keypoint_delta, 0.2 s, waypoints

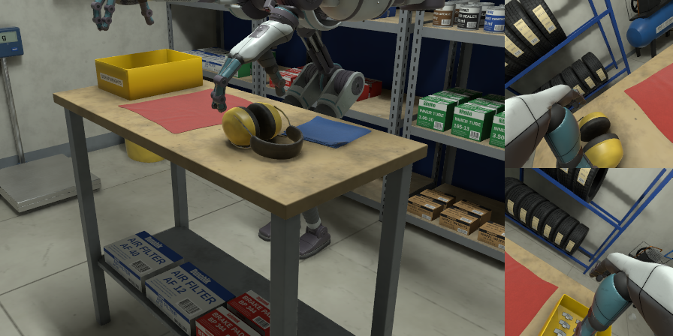R -350 194 1509, 0 100 0, -75 0 -66, 119, tips 21 -14 152, 30 130 154, 6 130 155. L -6 310 1118, 0 100 0, 79 0 62, 119, tips 22 27 143, 30 -143 145, 6 -145 145. Camera 1256, 0 39 92, 100 1 0

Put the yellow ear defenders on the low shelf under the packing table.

R500500500 L500526500t500494503i500504502m500502501
